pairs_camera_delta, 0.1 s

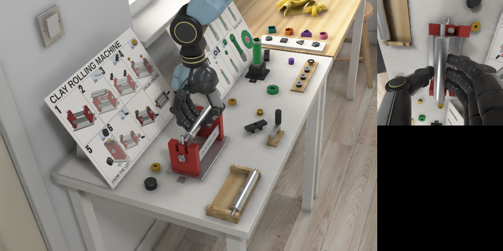R 30 -17 1348, 10 80 59, -90 -18 40, 18, tips 0 -22 175, 30 20 178, 0 20 178, -30 20 178. Base. Camera 917, -9 -80 -59

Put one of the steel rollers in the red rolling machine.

position x=+2 y=+12 z=+9 rotation rx=+0.6 ry=+0.2 rz=+0.4 grip=-14 thumb thumb_x=+0 thumb_y=+20 thumb_z=-8 index index_x=+0 index_y=-11 index_z=-3 middle middle_x=+0 middle_y=-11 middle_z=-3 ring ring_x=+0 ring_y=-11 ring_z=-3 | base forward=+0 left=+0 turn_left=+0.0
